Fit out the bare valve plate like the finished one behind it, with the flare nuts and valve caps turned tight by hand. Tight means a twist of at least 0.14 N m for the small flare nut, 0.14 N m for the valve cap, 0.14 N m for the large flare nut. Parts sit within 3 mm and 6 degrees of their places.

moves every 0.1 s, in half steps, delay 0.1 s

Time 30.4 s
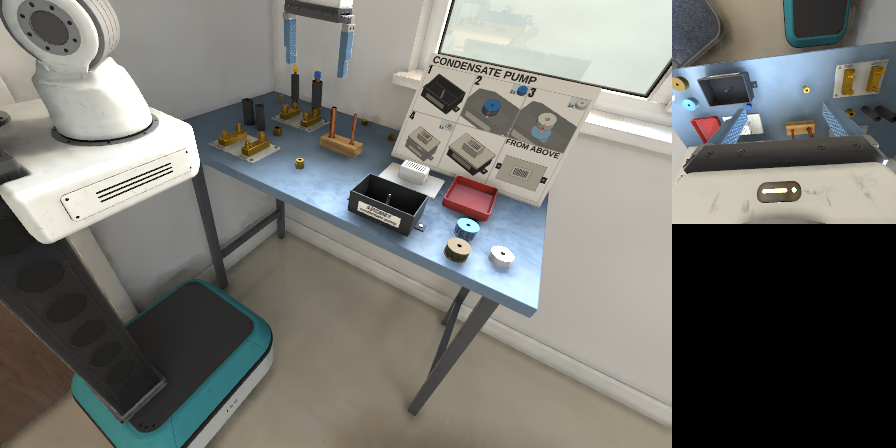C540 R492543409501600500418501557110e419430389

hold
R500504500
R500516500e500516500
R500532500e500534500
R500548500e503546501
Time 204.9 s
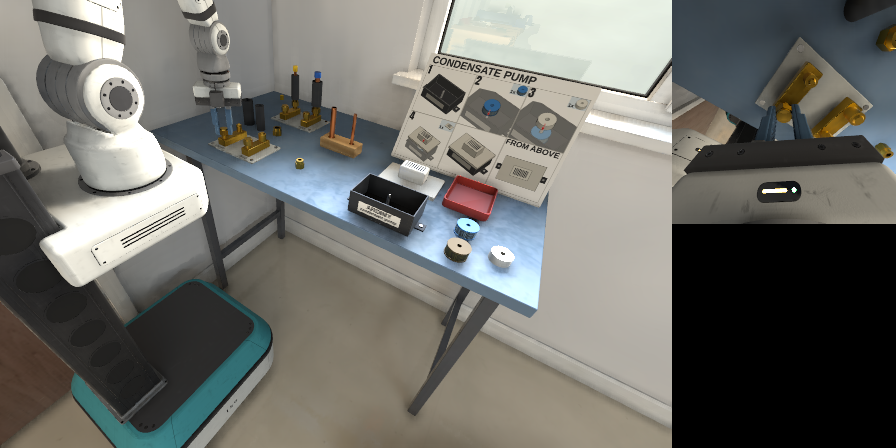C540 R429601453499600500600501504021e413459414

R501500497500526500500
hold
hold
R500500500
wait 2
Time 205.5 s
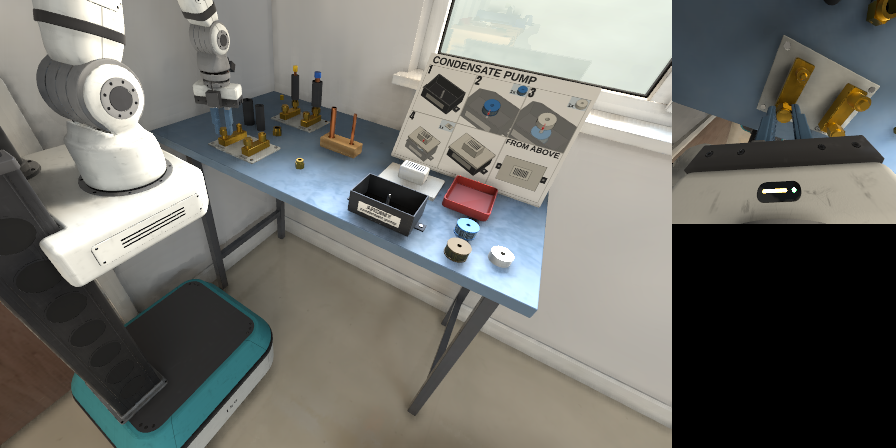C540 R429601453499600500600501493021e413459414

hold
R500500500500500500514
R500500500500500500513
hold
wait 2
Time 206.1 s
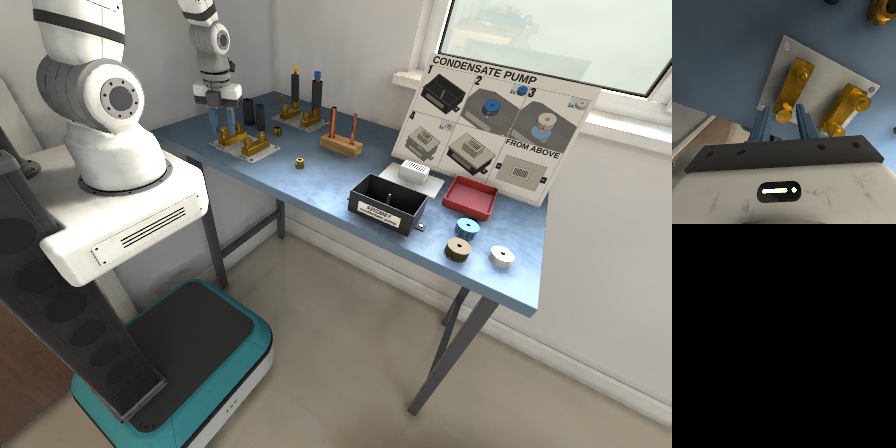C540 R429601453499600500600501493034e413459414

hold
R501500497500460500500
R503498496500418500500
R501500497500396500500
R500500500500396500500
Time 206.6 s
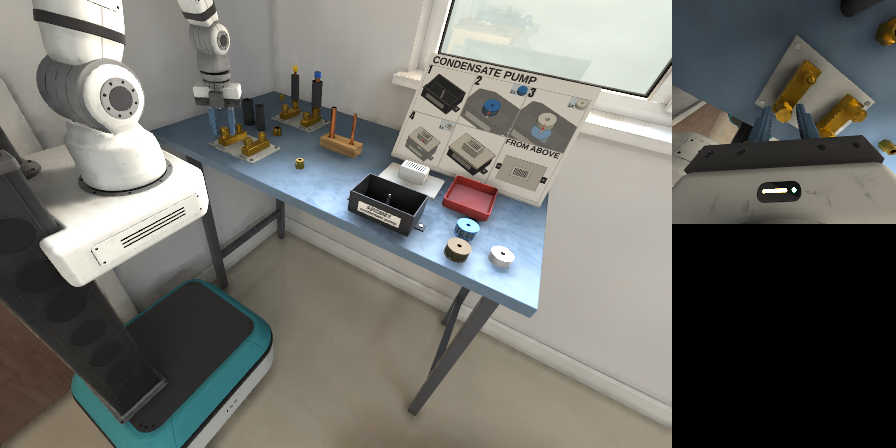C540 R430601453499600499593501538034e413459414

R498500501500396500500
R500498500500394500500
R500498500500394500500
R500500500500394500500
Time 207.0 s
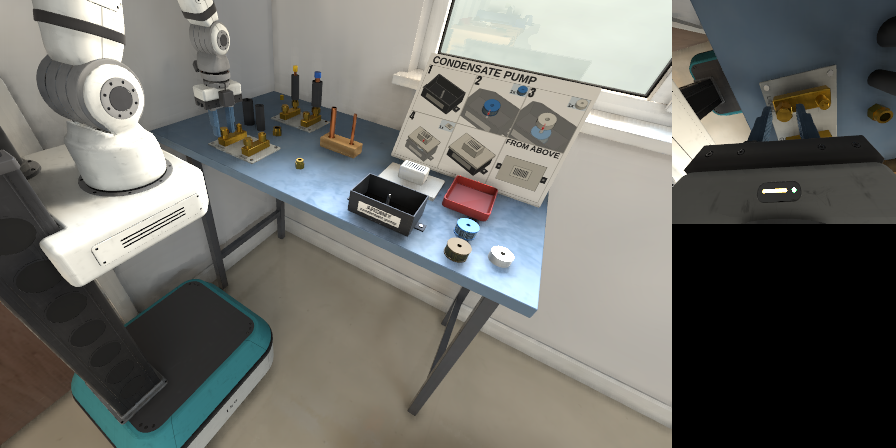C540 R430601454500600499550501586034e413459414

R500500500500396500500
R500500500500396500500
R500500500500396500500
R500500500500394500500
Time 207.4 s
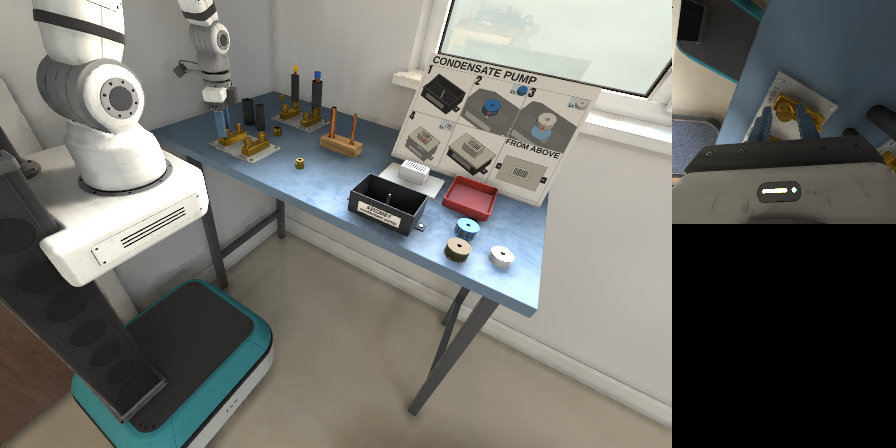C540 R429601454501600500479500598034e413459414

R500500500500394500500
R500502500500394500500
R500502500500396500500
R500500500500396500500
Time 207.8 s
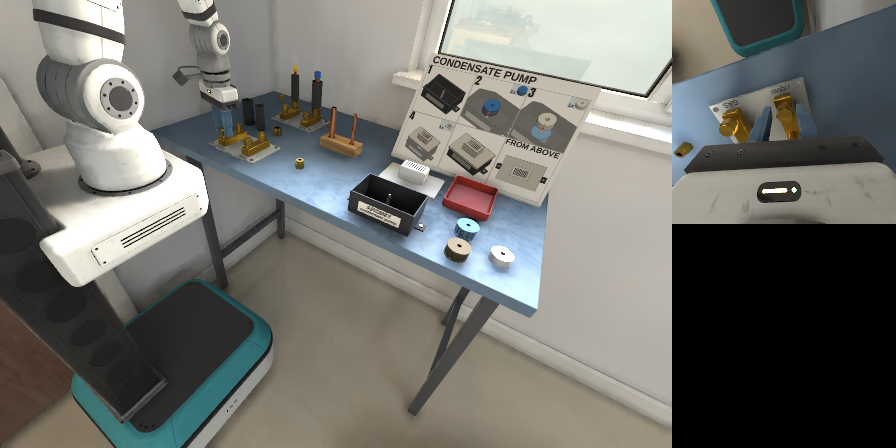C540 R428601454501600500418500557034e413459415

R500498500500396500500
R500498500500394500500
R498500501500394500500
R500500500500394500500
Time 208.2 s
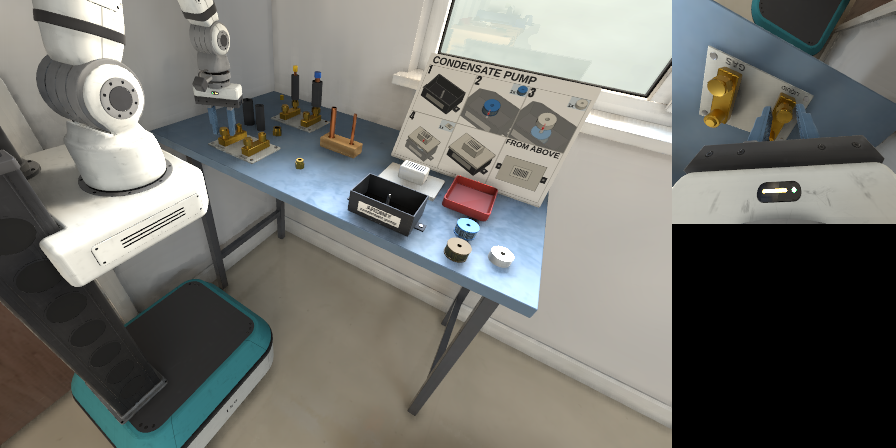C540 R428601454500600501401500486034e413459414

R499500498500396500500
R502500499500396500500
R502500499500396500500
R502500499500394500500
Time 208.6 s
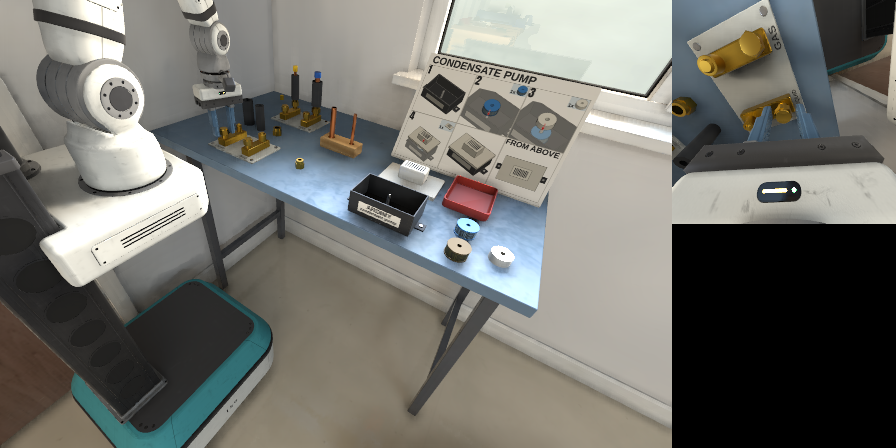C540 R428601453500600501437500422034e413459415

R500500500500394500500
R500498500500398500500
R500498500500408500500
R500500500500420500500
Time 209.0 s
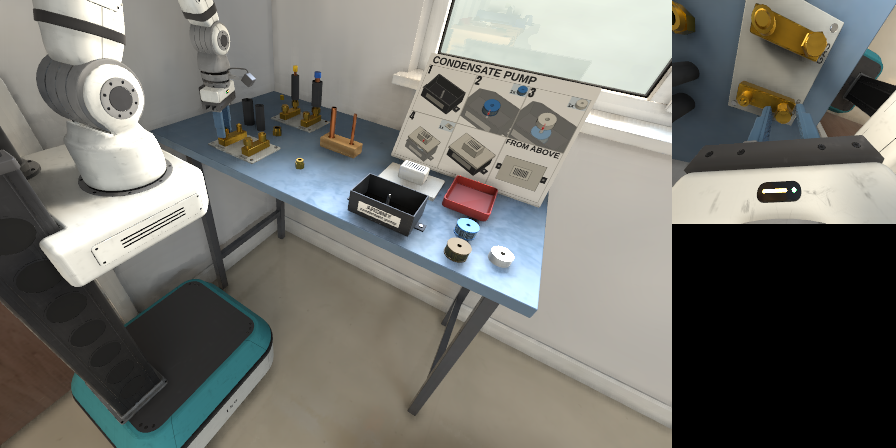C540 R429601453499600500505500400034e413459414

R500500500500440500500
R500500500500462500500
R500500500500482500500
hold
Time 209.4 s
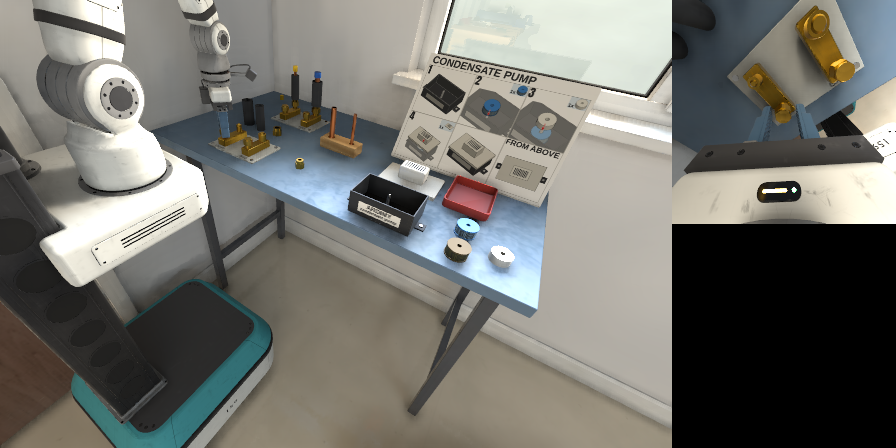C540 R429601452499600500542500409034e413459415

hold
hold
hold
R498498501500500500496
hold
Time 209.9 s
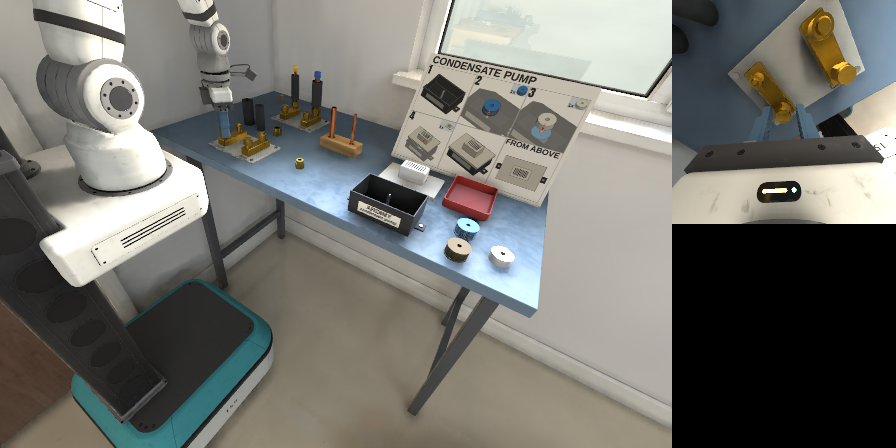C540 R429601453499600500543500410034e413459415

hold
hold
R500500500501500502496
hold
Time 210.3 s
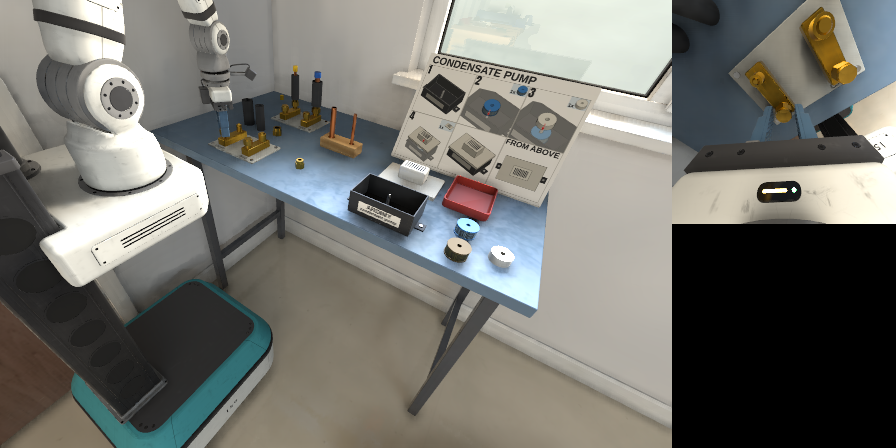C540 R429601453499600500543500410026e413459415

R502500499500500500496
hold
R500500500500500500496
hold
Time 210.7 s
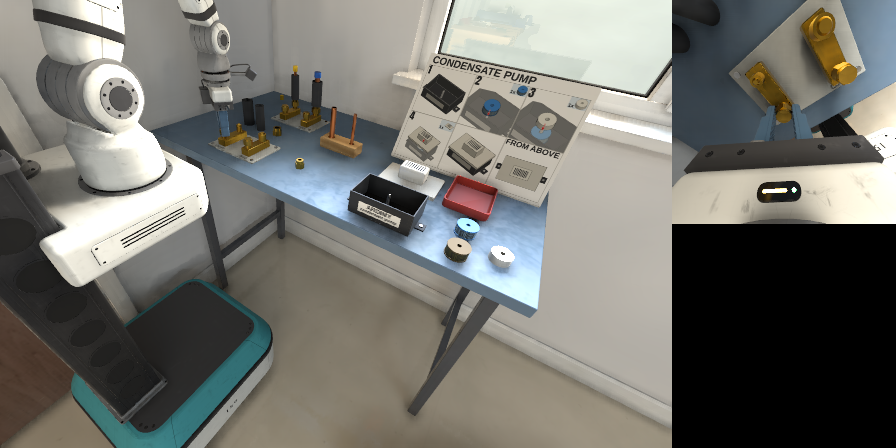C540 R429601453499600500543500410022e413459415

R499500498500500500496
hold
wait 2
R499500498500512500500
R499502498500536500500
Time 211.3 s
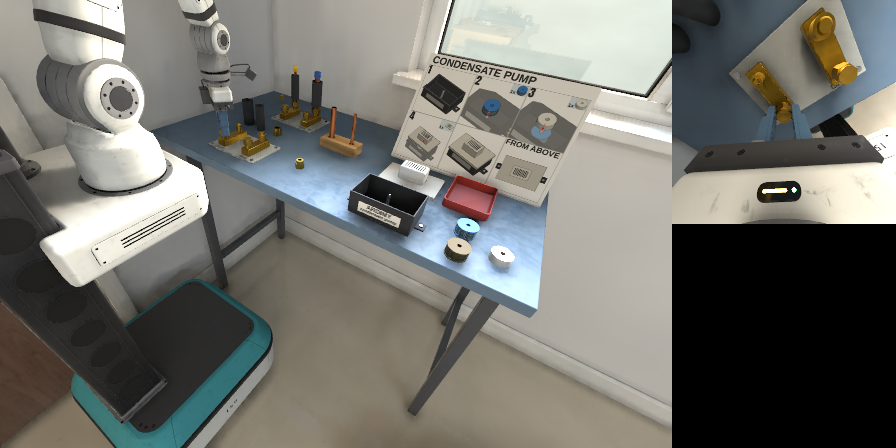C540 R429601453499600500542501409021e413459414

R499502498500554500500
R499502498500562500500
R499502498500562500500
R499502498500562500500
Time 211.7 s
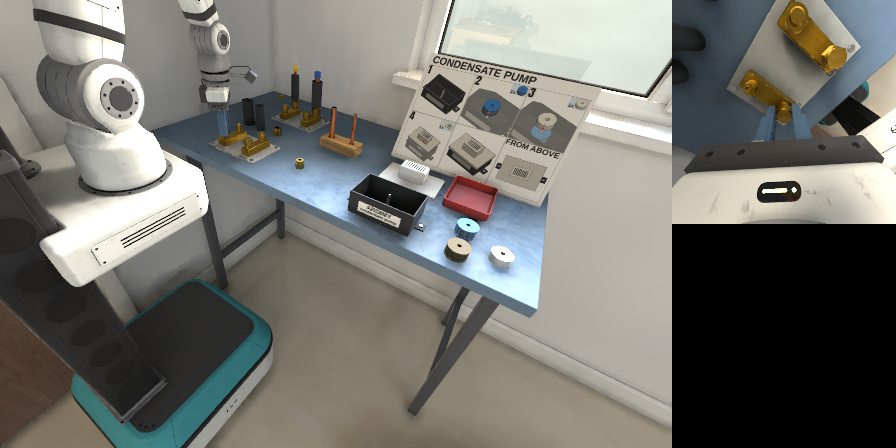C540 R429601453499600501507501400021e413459414

R499502498500562500500
R500502500500562500500
R500502500500562500500
R500500500500562500500
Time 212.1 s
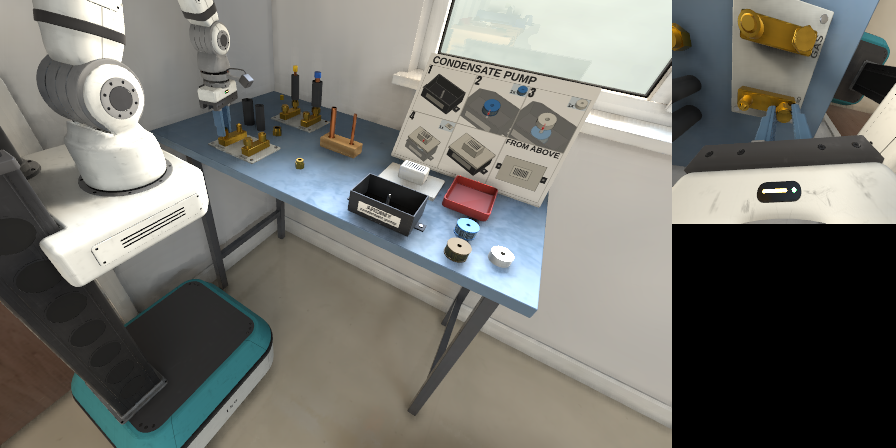C540 R428601453499600501464501407021e413459414

R500502500500562500500
R500502500500562500500
R500500500499562498500
R500502500499562498500
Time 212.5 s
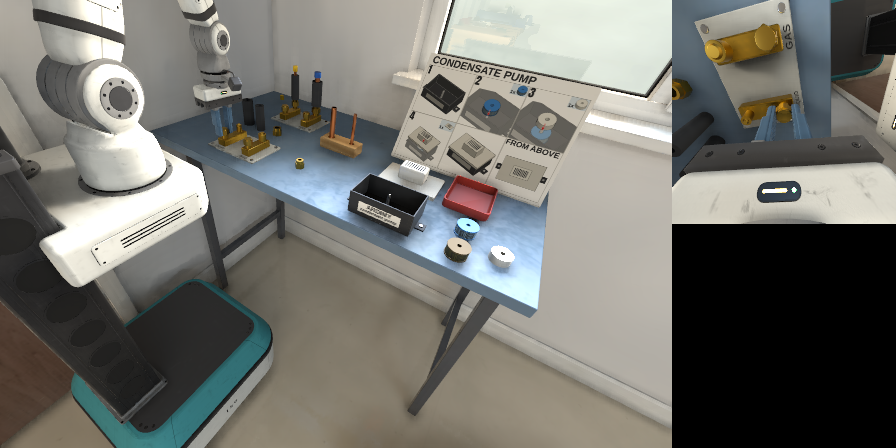C540 R428601453500600501428501431021e413459414

R500502500500562500500
R500500500500560500500
R500500500500560500500
R500502500500562500500
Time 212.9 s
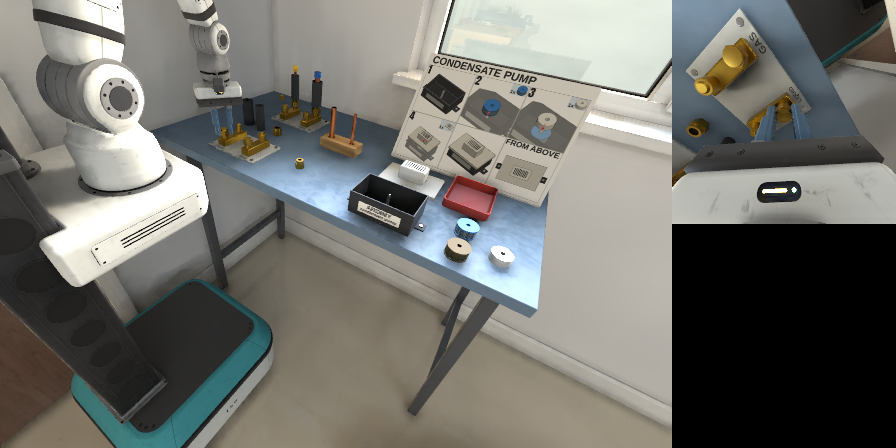C540 R428601453501600501405501468021e413459415

R500502500500562500500
R500502500500560500500
R500502500500560500500
R500500500500562500500
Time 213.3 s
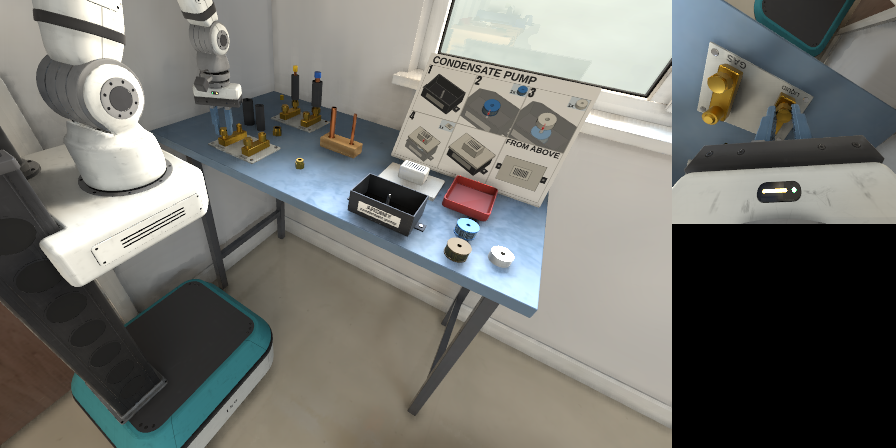C540 R428601454501600500401501511021e413459415

R500500500500562500500
R500502500500560500500
R502502499500560500500
R502502499500560500500
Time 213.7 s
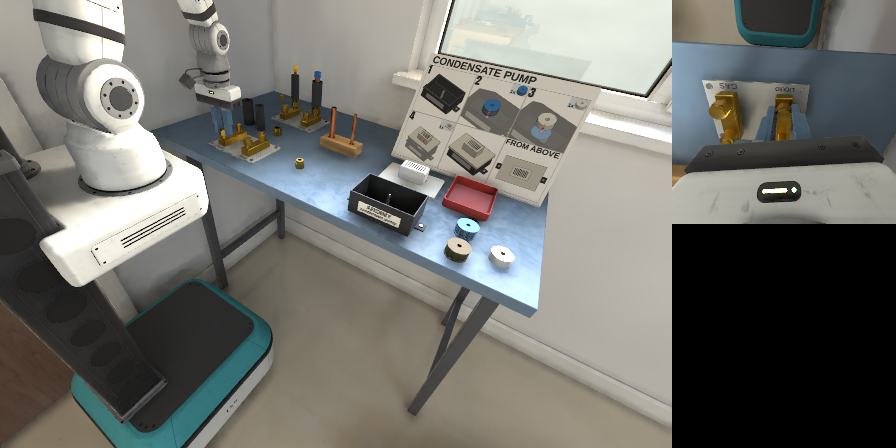C540 R428601454501600500415501552021e413459415

R502500499500562500500
R502500499500562500500
R502502499500560500500
R502502499500560500500
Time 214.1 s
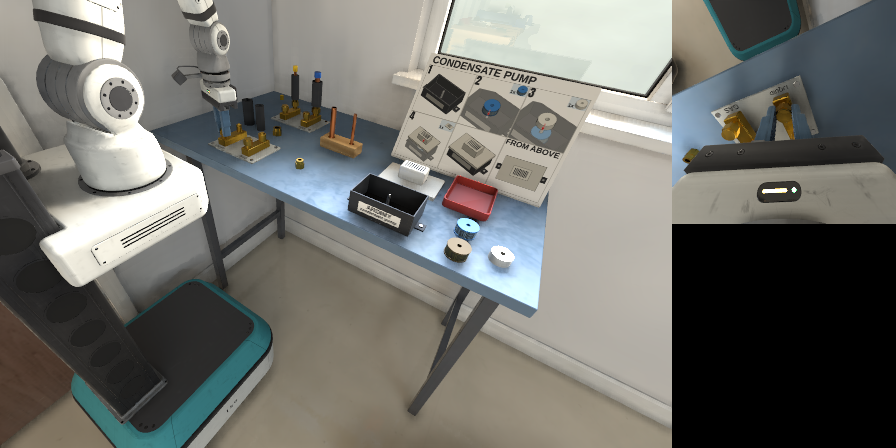C540 R429601454501600500449501586021e413459415

R502502499500562500500
R502502499500562500500
R502500499500560500500
R502500499500560500500
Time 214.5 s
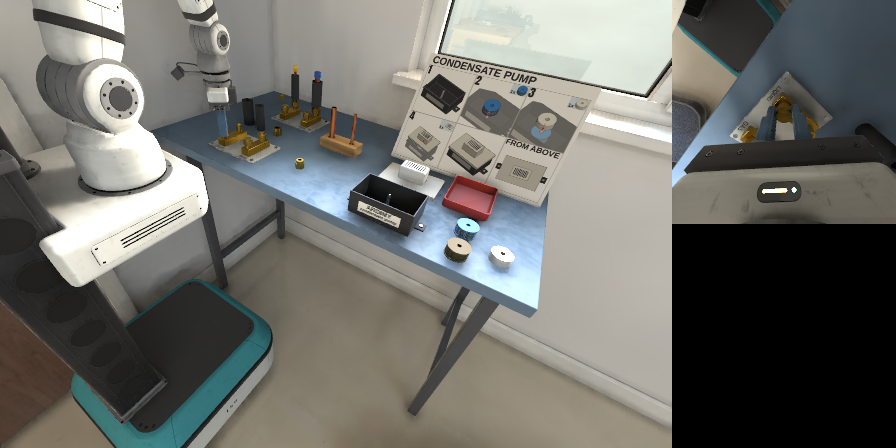C540 R429601454500600499490501600021e413459415

R502502499500560500500
R502502499500562500500
R502502499499562498500
R502502499499560498500
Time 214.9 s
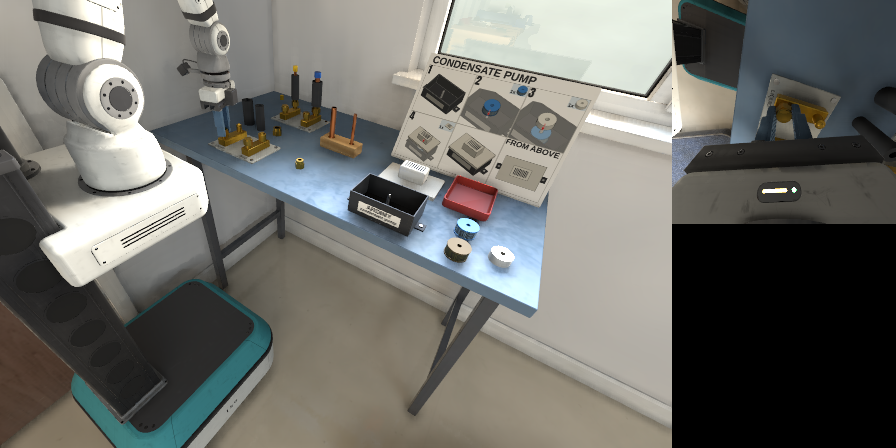C540 R429601454500600499534501594021e413459415

R502500499500560500500
R502502499500562500500
R502502499500562500500
R502500499500560500500
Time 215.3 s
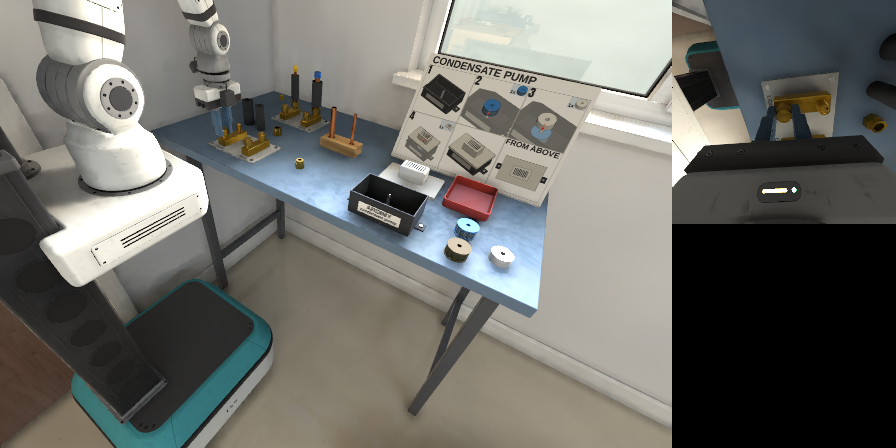C540 R429601454500600499566501575021e413459415

R502502499500560500500
R502502499500560500500
R501500497499560498500
R501500497499560498500
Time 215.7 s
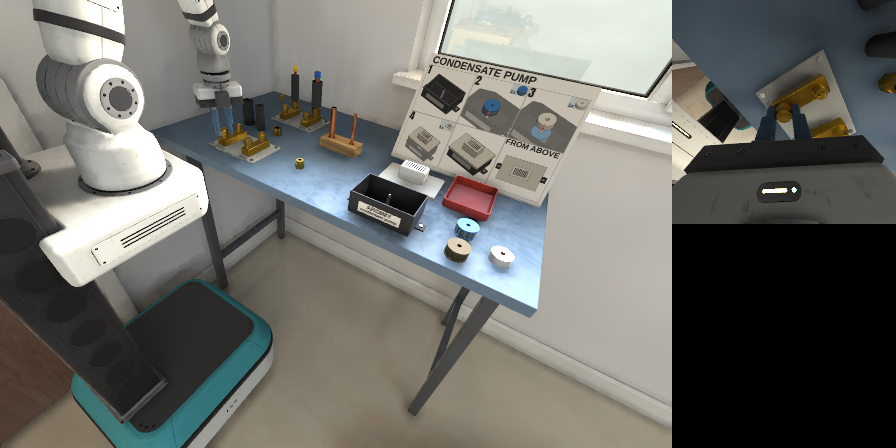C540 R429601454499600499592501540021e413459415

R501502497500562500500
R501502497500562500500
R501502497500548500500
R501502497500524500500
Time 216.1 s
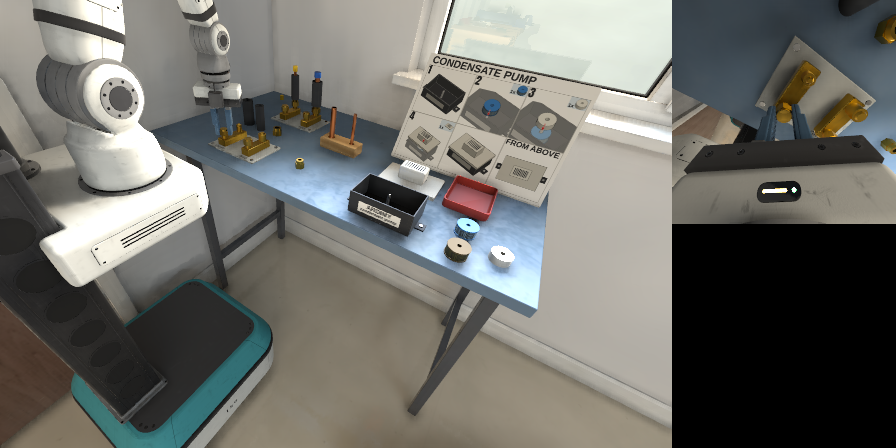C540 R429601453499600500600501498021e413459415

hold
hold
R500500500500500500500
hold
hold
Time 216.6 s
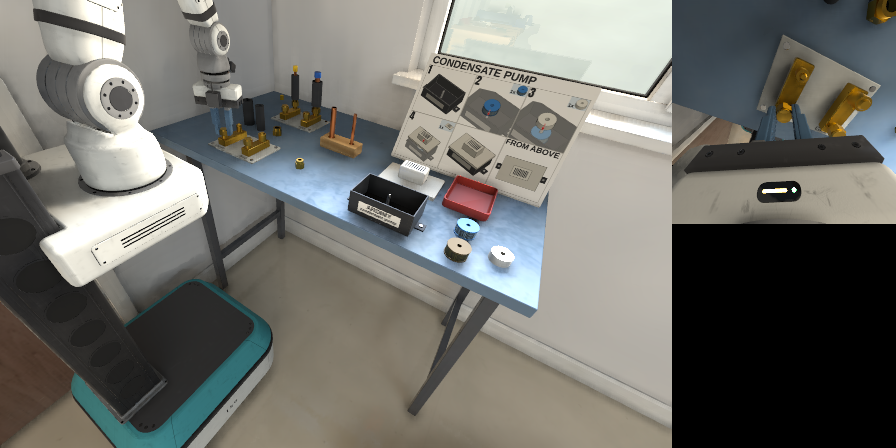C540 R429601453499600500600501491021e413459415

hold
R500500500500500500515
R500500500500500500513
hold
hold
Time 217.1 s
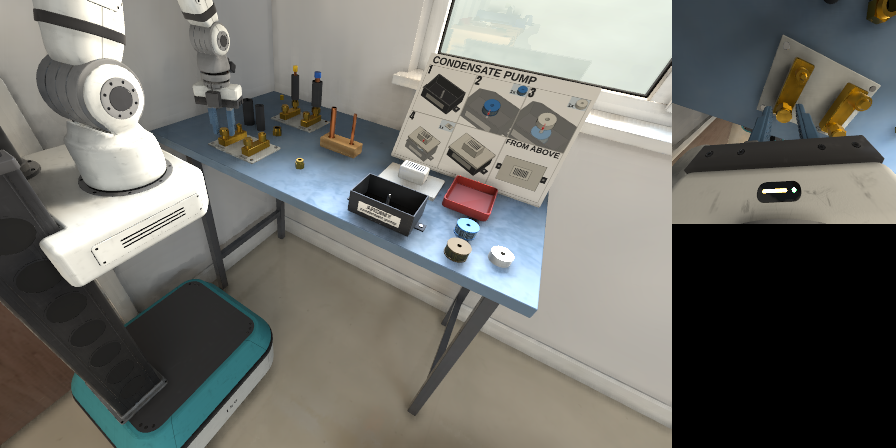C540 R429601453499600500600501491034e413459415

hold
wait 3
R502500499500456500500
R502500499500414500500
R502500499500394500500
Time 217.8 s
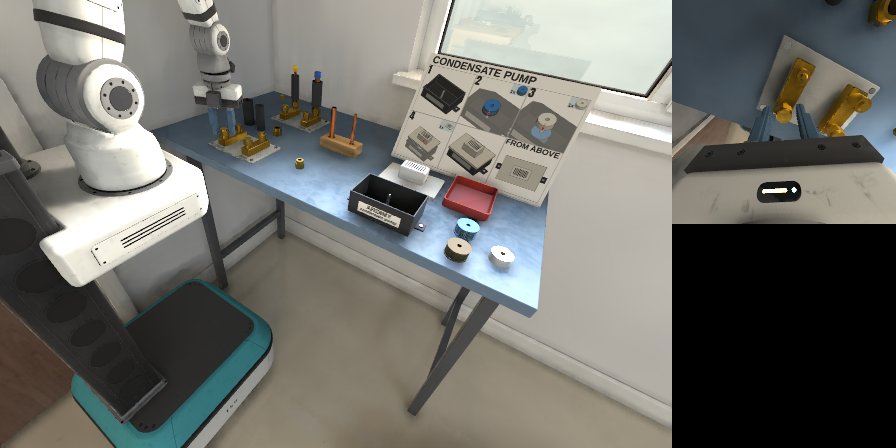C540 R430601453499600500599501511034e413459415

R500500500500394500500
R500500500500394500500
R500500500500392500500
R500500500500392500500
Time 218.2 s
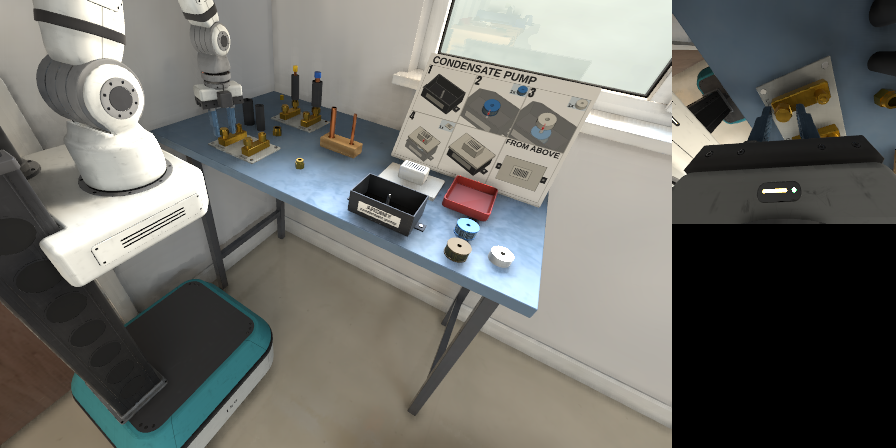C540 R430601454500600499557501582034e413459415

R499500498500394500500
R499500498500394500500
R499500498500392500500
R500498500500392500500
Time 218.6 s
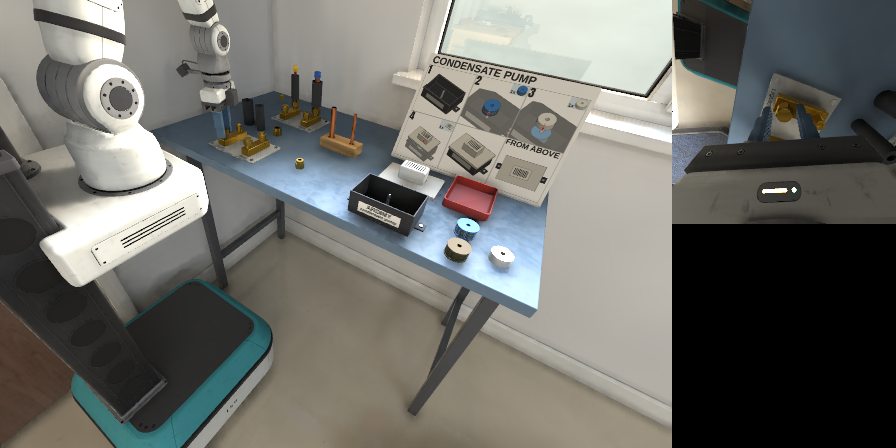C540 R429601454501600499494501600034e413459415

R500498500500394500500
R500500500500394500500
R500502500500392500500
R500500500500392500500
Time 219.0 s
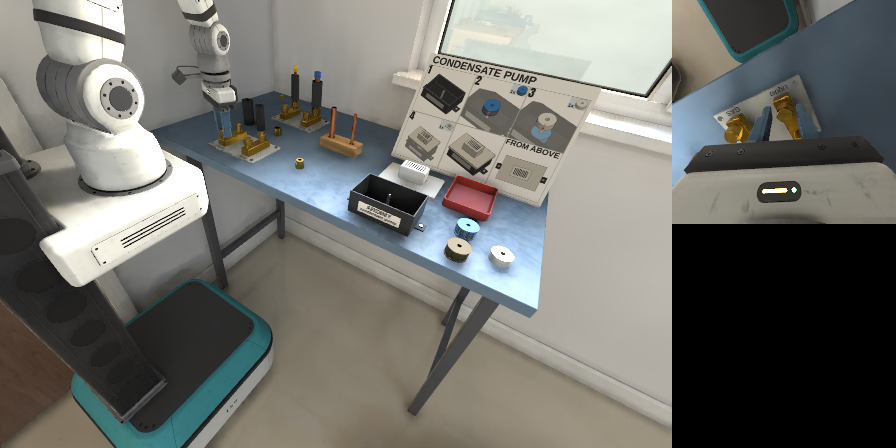C540 R429601454501600500427500568034e413459415

R500498500500394500500
R500498500500394500500
R500500500500394500500
R500500500500392500500
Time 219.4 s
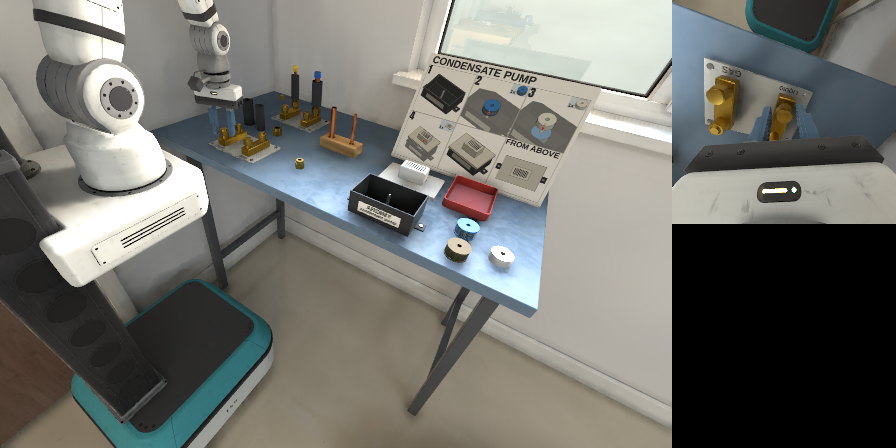C540 R428601454500600501400500499034e413459415

R500500500500394500500
R500500500500404500500
R500502500500420500500
R500502500500440500500
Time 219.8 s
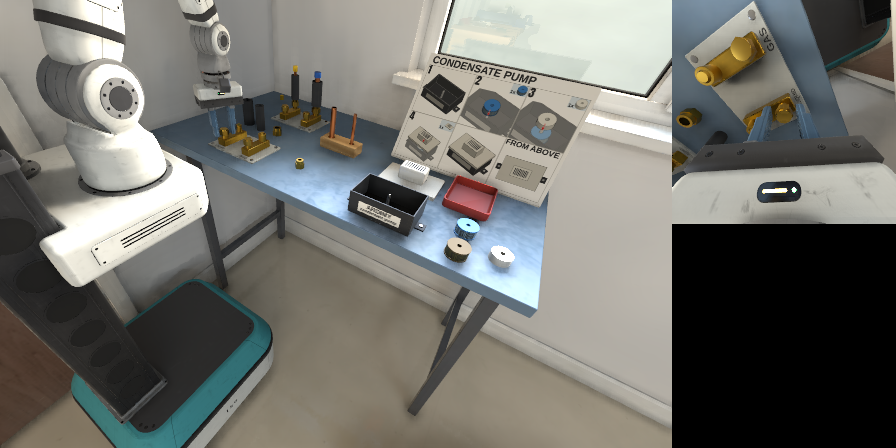C540 R428601453500600501429500429034e413459415

R500500500500460500500
R500498500500480500500
hold
R500500500
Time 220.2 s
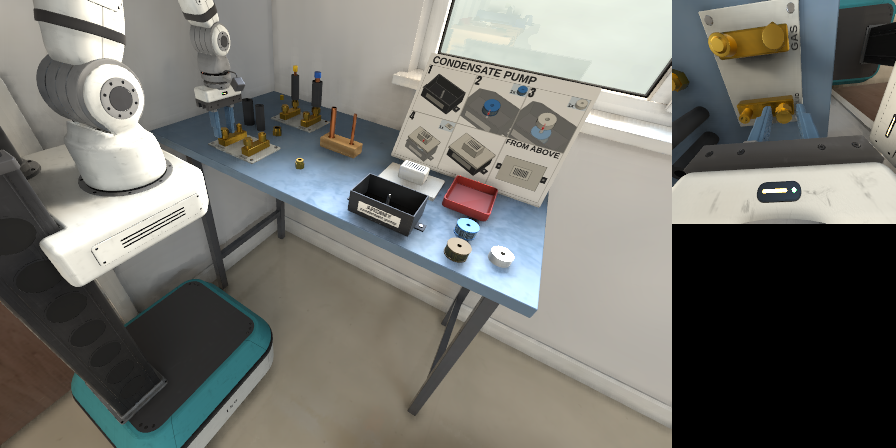C540 R428601453500600500444500417034e413459415

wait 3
R500500500500500500496
hold
R500500500500500500496
R500500500500500500496
